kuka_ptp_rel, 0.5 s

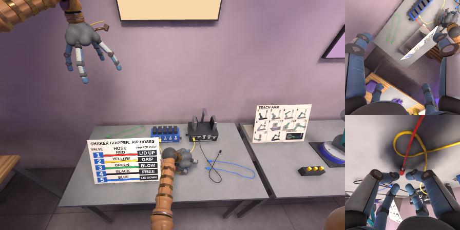R joints 88 -37 -81 93 -66 -67 15, 606 -139 43, 29 -49 -82, 90 -16 41, 30, tips 0 -24 179, 25 0 179, 0 25 179, -25 0 178. L joints 46 106 -78 76 -77 105 -56, 765 337 657, 0 0 -100, 0 -100 0, 195, tips 0 110 179, 110 0 179, 0 -110 179, -110 0 179. Torso joints 515. Base. Camera 120 1 963, 72 -3 -70, -4 -100 0

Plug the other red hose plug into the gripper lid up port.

R: PTP_REL {A1 0.66, A2 -0.03, A3 -0.42, A4 -1.42, A5 -1.20, A6 -0.10, A7 1.65}
